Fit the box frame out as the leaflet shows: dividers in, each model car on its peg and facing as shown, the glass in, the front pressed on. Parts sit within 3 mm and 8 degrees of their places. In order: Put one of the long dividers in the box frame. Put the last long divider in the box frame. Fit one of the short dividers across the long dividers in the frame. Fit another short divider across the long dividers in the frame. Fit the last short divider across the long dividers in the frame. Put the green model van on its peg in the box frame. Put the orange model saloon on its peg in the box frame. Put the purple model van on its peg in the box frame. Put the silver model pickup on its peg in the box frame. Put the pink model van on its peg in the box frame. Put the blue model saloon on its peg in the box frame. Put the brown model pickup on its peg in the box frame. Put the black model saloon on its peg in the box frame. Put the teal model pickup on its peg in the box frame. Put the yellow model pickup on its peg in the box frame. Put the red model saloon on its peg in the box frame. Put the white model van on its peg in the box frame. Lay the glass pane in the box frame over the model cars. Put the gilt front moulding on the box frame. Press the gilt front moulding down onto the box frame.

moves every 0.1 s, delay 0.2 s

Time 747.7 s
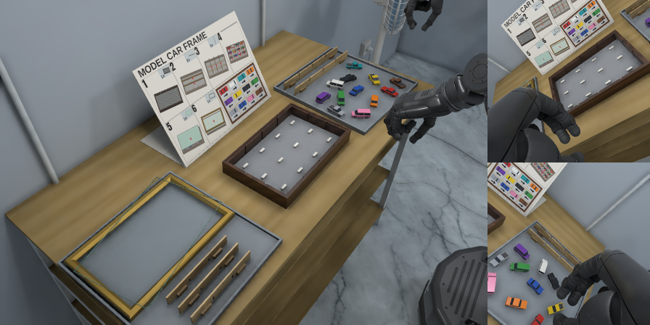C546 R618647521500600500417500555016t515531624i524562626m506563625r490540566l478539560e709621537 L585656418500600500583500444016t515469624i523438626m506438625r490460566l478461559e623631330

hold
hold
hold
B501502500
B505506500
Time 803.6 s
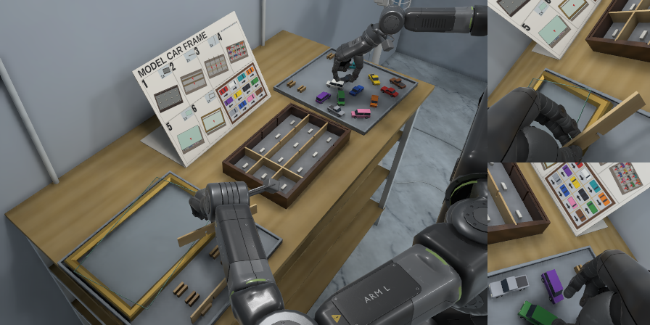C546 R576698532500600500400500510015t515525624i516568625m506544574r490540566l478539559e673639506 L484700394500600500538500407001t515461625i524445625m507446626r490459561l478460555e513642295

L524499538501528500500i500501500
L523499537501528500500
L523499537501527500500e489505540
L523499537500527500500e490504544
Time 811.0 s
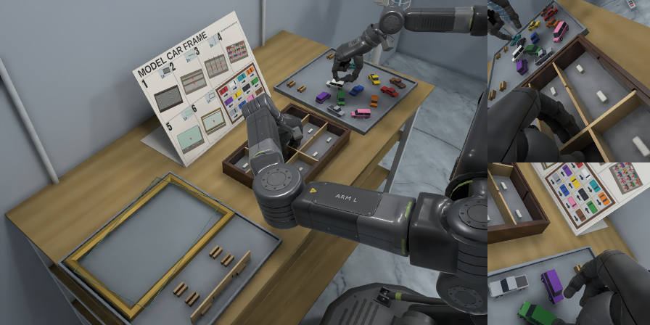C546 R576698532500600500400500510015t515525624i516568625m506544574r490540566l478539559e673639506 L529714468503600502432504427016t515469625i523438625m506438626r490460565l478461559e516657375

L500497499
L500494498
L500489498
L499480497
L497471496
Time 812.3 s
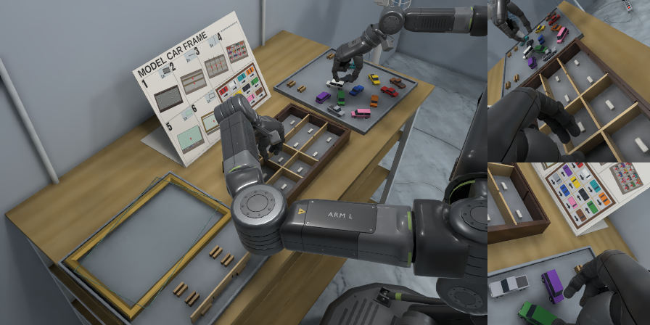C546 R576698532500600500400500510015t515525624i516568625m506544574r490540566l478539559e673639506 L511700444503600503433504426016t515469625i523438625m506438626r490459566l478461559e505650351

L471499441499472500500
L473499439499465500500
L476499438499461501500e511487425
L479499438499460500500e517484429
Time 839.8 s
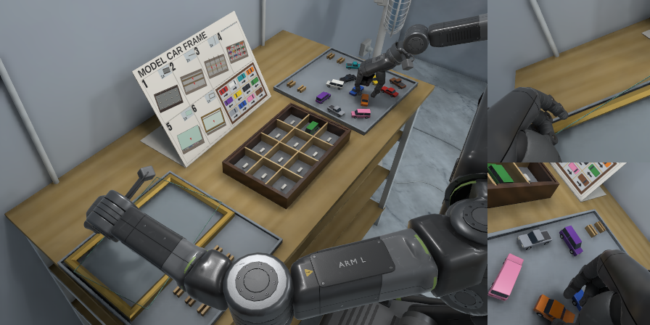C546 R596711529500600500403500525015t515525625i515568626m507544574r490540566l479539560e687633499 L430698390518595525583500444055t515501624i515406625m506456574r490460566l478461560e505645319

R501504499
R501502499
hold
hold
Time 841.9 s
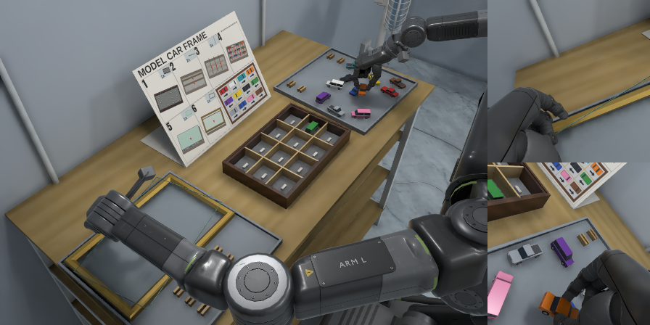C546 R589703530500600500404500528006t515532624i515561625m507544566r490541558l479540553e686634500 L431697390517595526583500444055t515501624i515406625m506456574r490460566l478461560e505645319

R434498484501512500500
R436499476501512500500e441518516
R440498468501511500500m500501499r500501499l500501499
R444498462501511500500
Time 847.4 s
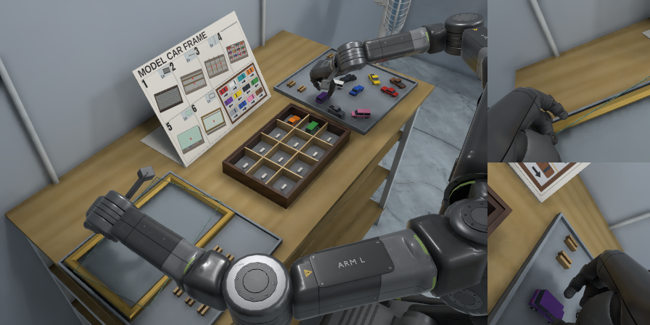C546 R562709533523594525427500569015t515526625i515568625m506543574r490540566l478540559e647649512 L430698390518595525583500444055t515501624i515406625m506456574r490460566l478461560e505645318

R501499499500500500500
R501501499
R501505499
R500507499
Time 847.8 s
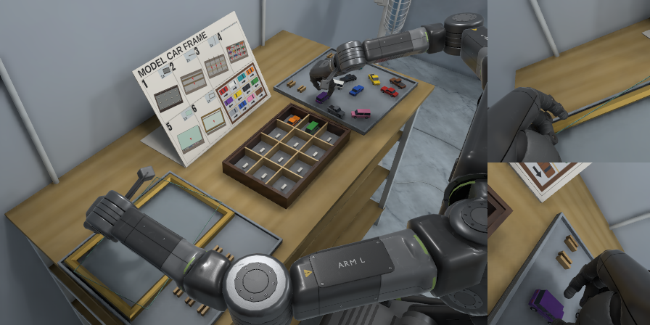C546 R562709533524594525427500569015t515526625i515568625m506543574r490540566l479539560e646649512 L430698390518595526583500444055t515501624i515406625m506456574r490460566l478461560e505645318

R500508499
R501506499
hold
R501500500
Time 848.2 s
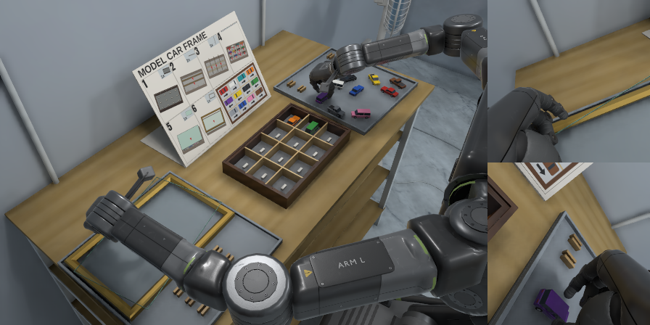C546 R561712533524594525427500569015t515526625i515568625m506543574r490540566l479539560e646650511 L430698390518595526583500444055t515501624i515406625m506456574r490460566l478461560e505645318

hold
hold
Rt500504500i500498500
Rt500506500i500496500
R501500499t500506500i500496500
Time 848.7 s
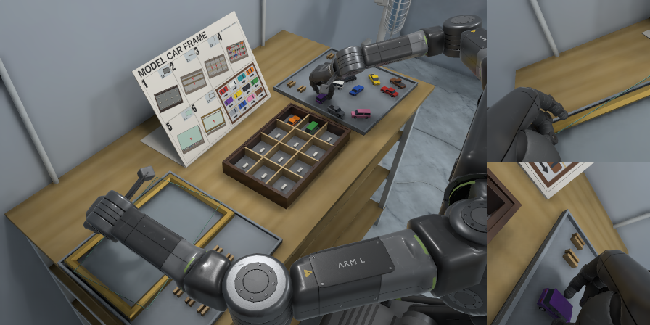C546 R562713533524594525427500569014t515526625i515568625m506543574r490540566l479539560e646651511 L430698390518595526583500444055t515501624i515406625m506456574r490460566l478461560e505645318

Rt500505500i500495500
R501501500i501495500
Rt500502499i500498499
Rt501508497i501494498m500500499r500500499l500500498
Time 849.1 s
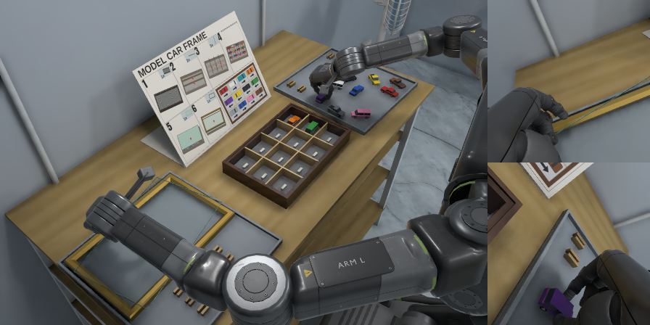C546 R562713533524594525427500569007t515532625i515563626m506543574r490540566l479539560e646651511 L430698390518595526583500444055t515501624i515406625m506456574r490460566l478461560e505645318

R500498499t501514495i501490496m500500497r500500497
R500492499t501515495i502488496l501500497
R500484499t501513496m500500497r500500497
R500476499500499500500i502487496m500500497r500500497l501501497
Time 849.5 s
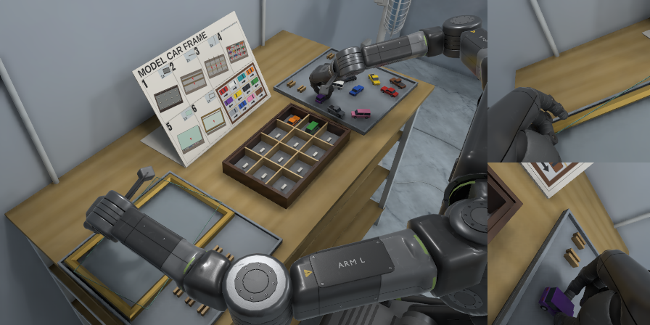C546 R561713533524594525427500569004t515534624i515563625m506543572r490540564l479539558e646651511 L430698390518595525583500444055t515501624i515406625m506456574r490460566l478461560e505645318

R497472496500495500500m500500497r500500497e502488502
R489476488500485500500m500500497r500500497l500500498
R480485480500474500500i502488496m500500497r500500497l500500498
R473493473500466500500
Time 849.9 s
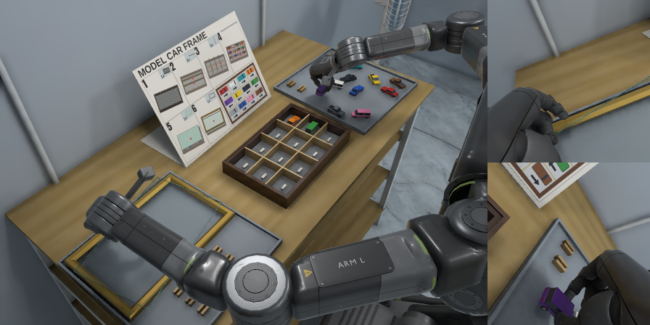C546 R559704531521594527422500562004t515534624i515562625m507544568r490540560l479540555e647647512 L430698390518595526583500444055t515501624i515406625m506456574r490460566l478461560e505645318

R470497469500461500500m500500497r500501498l500501498
R470499466500459501500
R471499465500458501500
R472499465499458501500m500501498r499501499l500501499e489495501
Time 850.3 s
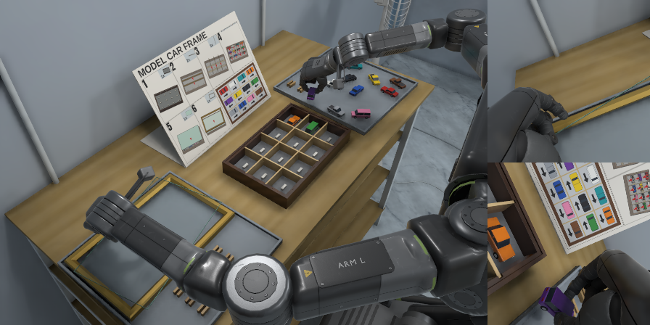C546 R547702520506594534401501516004t515534624i515562625m507544565r490541558l479540552e646647512 L430698390518595526583500444055t515501624i515406625m506456574r490460566l478461560e505645318

R473498465499458500500
R475498465499459500500
R476499463500458501500r500501499l500501499
R477499462500458501500
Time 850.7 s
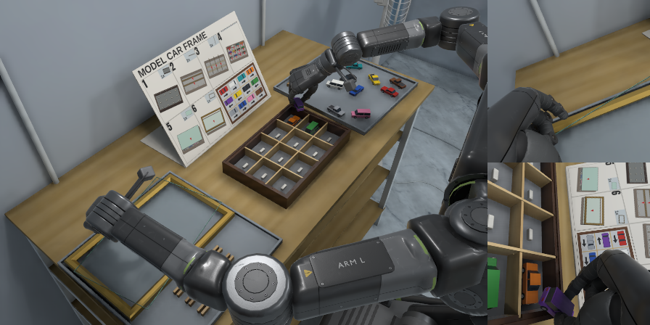C546 R537702508489594532406501466005t515534624i515562625m507545563r490541557l478541552e642646512 L430698390518595526583500444055t515501624i515406625m506456574r490460566l478461560e505645318

R478499462500458501500
R479499461499458500500
R481499460499458500500
R482499459500458500500
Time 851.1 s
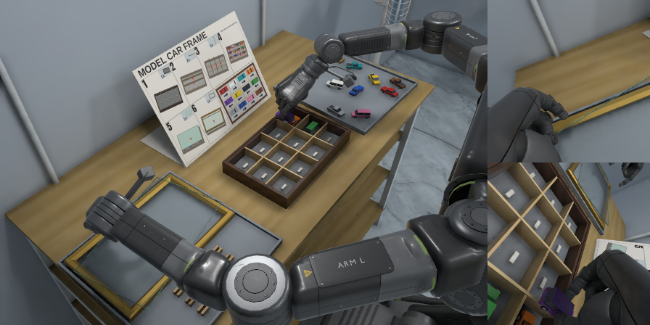C546 R526702490472594519445500416005t515534624i515562625m507545563r490542556l478542551e627649510 L430698390518595525583500444055t515501624i515406625m506456574r490460566l478461560e505645318

R483499459500458501500e450507481
R484499458500458500500e447503477
R485498458500458500500e445501472
R487499458500458500500e445500467
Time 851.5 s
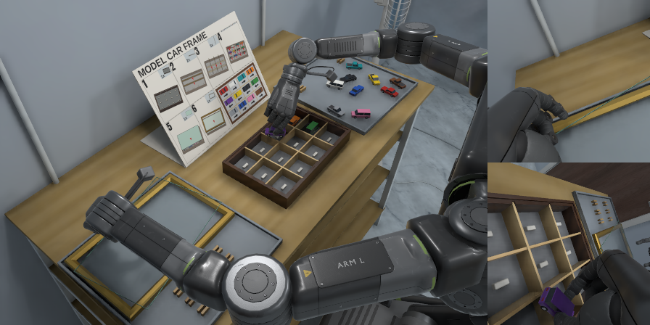C546 R518702473466594500500500400005t515534624i515562625m507545563r490542556l478542551e607652503 L430698390518595526583500444055t515501624i515406625m506456574r490460566l478461560e505645318

R488499458500459500500e445498461
R490500458500459500500e447496455
R491501460500461500500e451495450
R494502467500469501500
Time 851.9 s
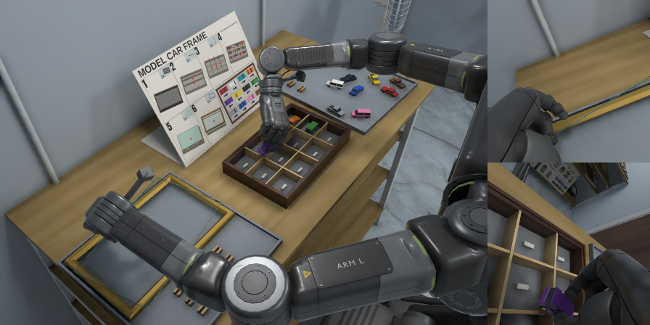C546 R513702456472594481554500416005t515534624i515562625m507545563r490542556l478542551e586652489 L430698390518595526583500444055t515501624i515406625m506456574r490460566l478461560e505645318

R496502477501479501500
R499501490501489500500
R501499497
hold
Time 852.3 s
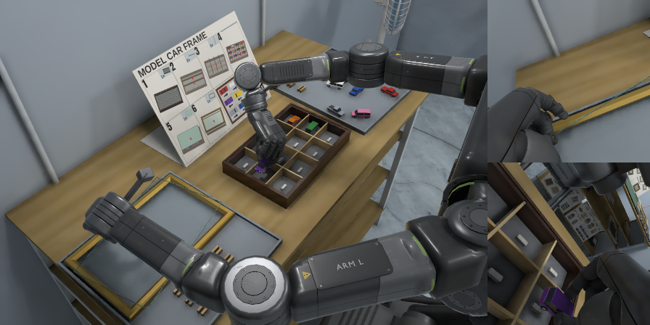C546 R511703445479594473579500438005t515534624i515562625m507545563r490542556l478542551e575651476 L430698390518595526583500444055t515501624i515406625m506456574r490460566l478461560e505645318

hold
hold
R501505501498501499500
R500512502497501499500
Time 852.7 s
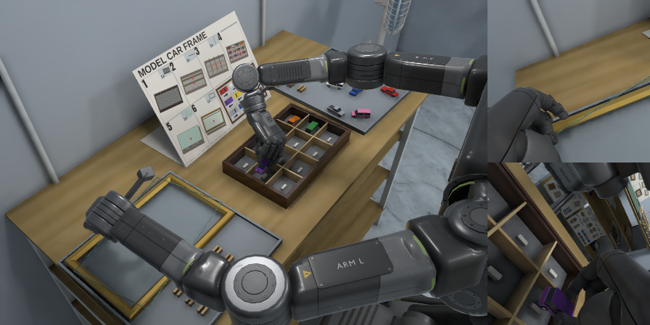C546 R511703445479594473579500438005t515534624i515562625m507545563r490542556l478542551e575651475 L430698390518595526583500444055t515501624i515406625m506456574r490460566l478461560e505645318

R500516502
R501515501499500500500
R502514500
R502511500
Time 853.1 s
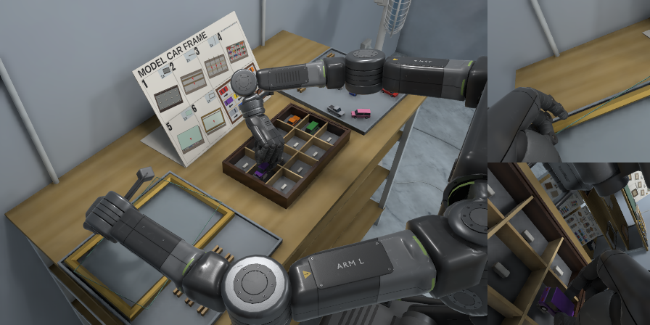C546 R510709446480593470578497438005t515534624i515562625m507545563r490542556l478542551e574654473 L430698390518595526583500444055t515501624i515406625m506456574r490460566l478461560e505645318

R502507500
R502505500
hold
hold
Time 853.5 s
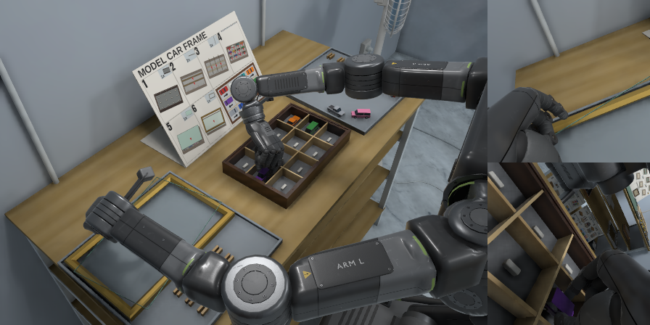C546 R511713446480593470578497438005t515534624i515562625m507545563r490542556l478542551e573655472 L430698390518595526583500444055t515501624i515406625m506456574r490460566l478461560e505645318

hold
hold
R501500500t502509497i501491497r500501500
Rt501503499i501497499
Rt500499500i500501500r500499500
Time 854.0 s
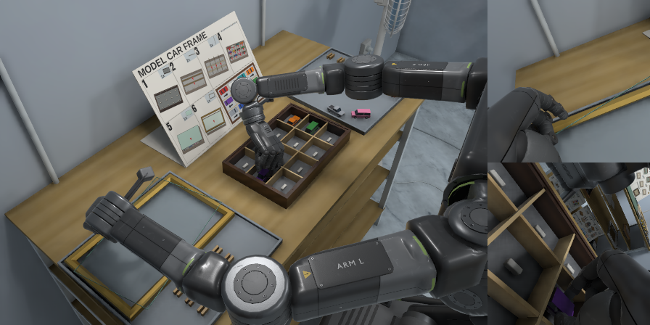C546 R511713446480593470578497438005t515534624i515563625m507545563r490542556l478542551e573656471 L430698390518595526583500444055t515501624i515406625m506456574r490460566l478461560e505645318

R502499500t500498500i500501500r500499500
Rt500498500i500502500
R501497501t500497500i500503500
R501492501t500496500
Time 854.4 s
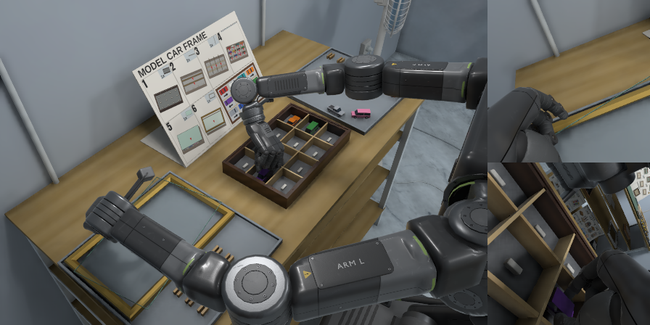C546 R511713446480593471578497438007t515532624i515564625m507545563r490542556l478542551e573656471 L430698390518595526583500444055t515501624i515406625m506456574r490460566l478461560e505645318

R502485501i500503500
R503476503500502499500t500496500
R505472509501505499500t500497500i500500501m500499504r500500503l500498503e507486516
R511477524502513498500t500498501m500498507r500499504e519489530
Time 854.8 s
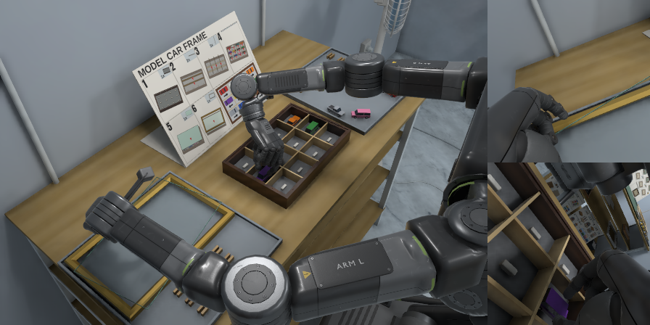C546 R510710446480593471578497438012t515529624i516567625m507545563r490542556l478542551e573655472 L430698390518595526583500444055t515501624i515406625m506456574r490460566l478461560e505645318

R518486540503522497500i499500501m500498507l501498506e532495542
R524494552504530496500m500500503r500499506l500500504e543500547
R529497557504533495500t500499500m500500502l500500502e549500546
R533498556503534494500m500500502r500500504l500500502e553499542
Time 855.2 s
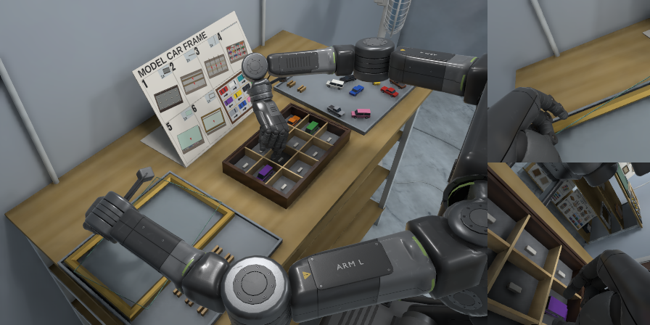C546 R516702460477596481558498418014t515526625i515568626m507542570r490540561l478540556e586651489 L430698390518595526583500444055t515501624i515406625m506456574r490460566l478461560e505645318

R535499555502534493500r500500502e555499536
R538499553502535493500i500500499m500500502e557497532
R541499552501535493500m499500502r500500501l501500501e559496527
R545499548500534493500e560495522
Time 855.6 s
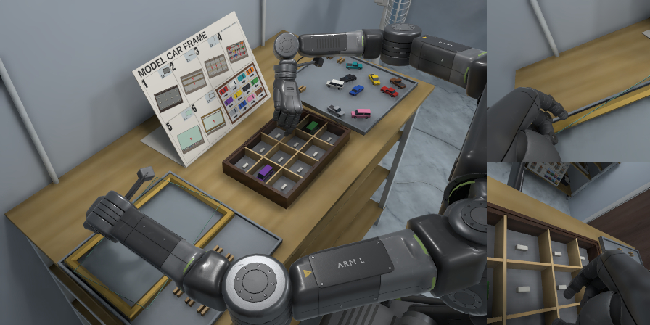C546 R530702483480598496514498401014t515526624i515568626m507542572r490540565l478540558e608650504 L430698390518595526583500444055t515501624i515406625m506456574r490460566l478461560e505645318

R547499546500534493500m500501502e561494517
R550500543499534493500m500501501l500499501e561493512
R552501540498534493500m500501501e562492507
R552508536497533493500e558493502
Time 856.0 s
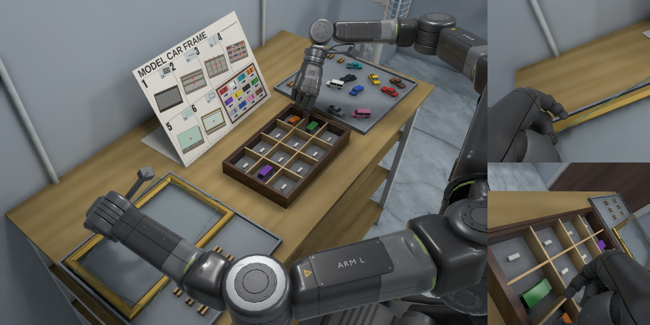C546 R548702502490599503466499406015t515526624i515568625m506543574r490540566l479539559e633648512 L430698390518595526583500444055t515501624i515406625m506456574r490460566l478461560e505645318

R550515531497530494500e553495498
R538517522497522496500
R524514512498514498500
R511508505
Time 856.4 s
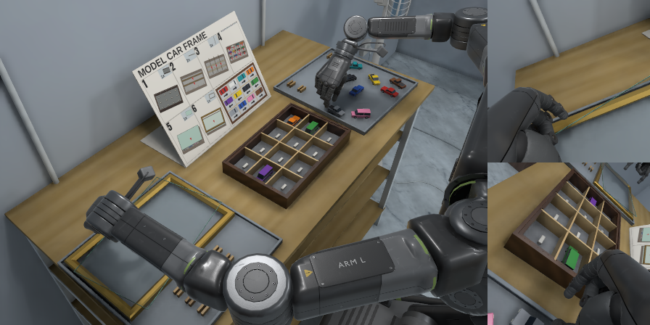C546 R568707515499600501432500427015t515526624i515568625m506543574r490540566l479539559e654645511 L430698390518595525583500444055t515501624i515406625m506456574r490460566l478461560e505646318

R504502501500502499500
hold
hold
hold
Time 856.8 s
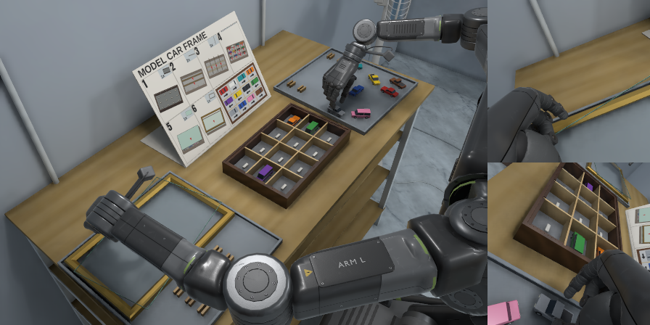C546 R570710516500600500427500431015t515526624i515568625m506543574r490540566l479539559e657645511 L430698390518595525583500444055t515501624i515406625m506456574r490460566l478461560e505645319

hold
hold
R500499498
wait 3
R500502500
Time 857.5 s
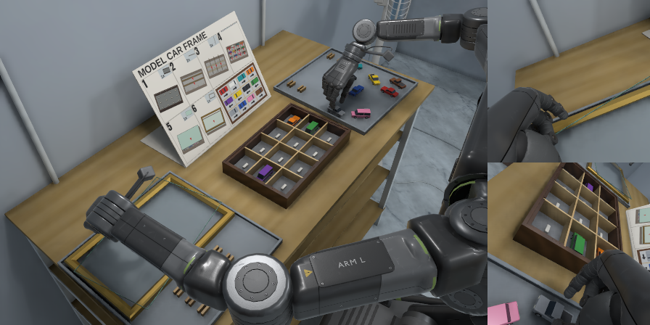C546 R570710516500600500427500431015t515526624i515568625m506543574r490540566l479539559e657645511 L430698390518595525583500444055t515501624i515406625m506456574r490460566l478461560e505645318

R500506500
R501508499
R501508499
hold
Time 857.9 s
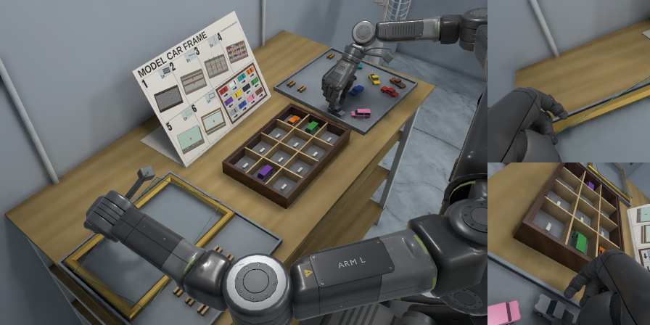C546 R570711516500600500428500431015t515526624i515568625m506543574r490540566l479539559e656646511 L430698390518595525583500444055t515501624i515406625m506456574r490460566l478461560e505645318

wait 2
R501499500t500503500i500498500
R501500500t500505500i500496500
Rt500505500
R500500499t500505500i500496500
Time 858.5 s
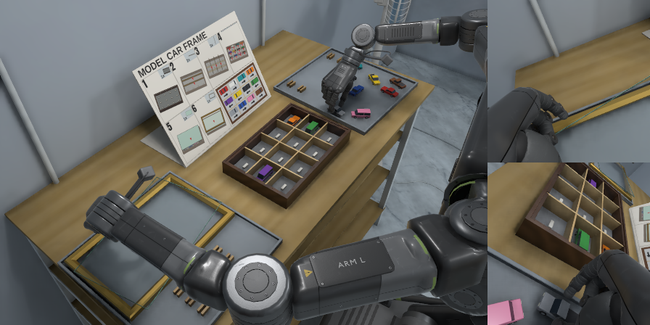C546 R570713516500600500428500431015t515526624i515568625m506543574r490540566l479539559e656647511 L430698390518595525583500444055t515501624i515406625m506456574r490460566l478461560e505645318

R500500499t500504500i500496500
Ri500496500
Rt500503499
R501498499t501509497i501493497m500500498r500500498l500501498
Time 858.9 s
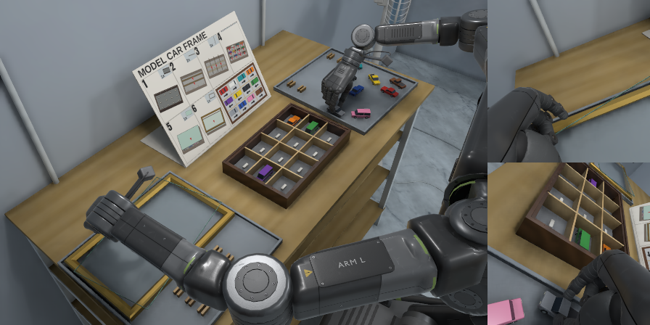C546 R570714516500600500427500431007t515531625i515564625m506543574r490540566l479539559e656647511 L430698390518595525583500444055t515501624i515406625m506456574r490460566l478461560e505645318

R501493499t501514495i502488495m500500497r500500497l501500497
R501485500i502488496m500500497l501501497
R499476498500499500500t501513496i502487496m500500497r500500497l501501497
R495472494500496500500m500500497r500500497
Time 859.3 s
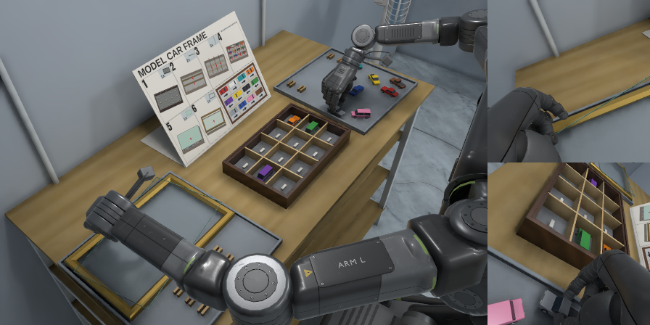C546 R570712516500600500427500431005t515533624i515562625m506544572r490540564l479539557e656646511 L430698390518595525583500444055t515501624i515406625m506456574r490460566l478461560e505645318

R482476484500488500500m500500497r500500497l500500498
R468484473500479500500m500500497r500500497l500500498e460502504
R458492463500472500500e443504503
R455497456500468500500m500500497r500501497l500501498
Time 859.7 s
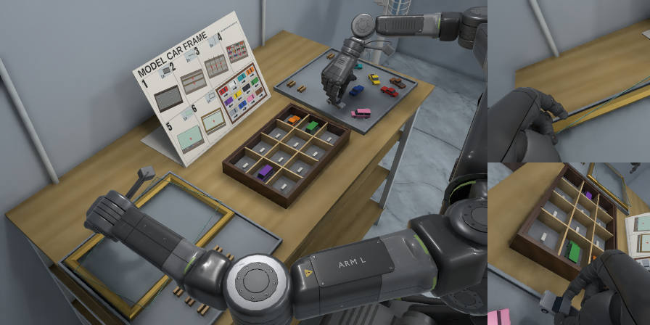C546 R567704513500600500432500426005t515533624i515562625m506544569r490540561l479540555e654645511 L430697390518595525583500444055t515501624i515406625m506456574r490460566l478461560e505645318

R456499451500466500500
R459498447500465500500m500500497l500501498
R463498445500466500500m500501498r499501499e433503482
R465498443500466500500e435500476
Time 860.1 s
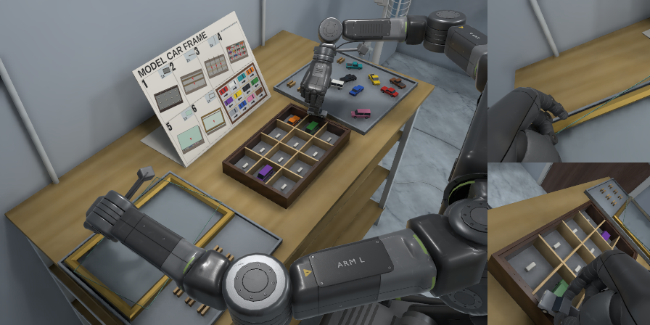C546 R548702494500600500475500403005t515533624i515562625m507544565r490541557l479541552e623649510 L430698390518595525583500444055t515501624i515406625m506456574r490460566l478461560e505645318

R469499441501466500500e437499471
R472499440500466501500m500501499r500501499
R476499438500466501500
R479499437500466500500
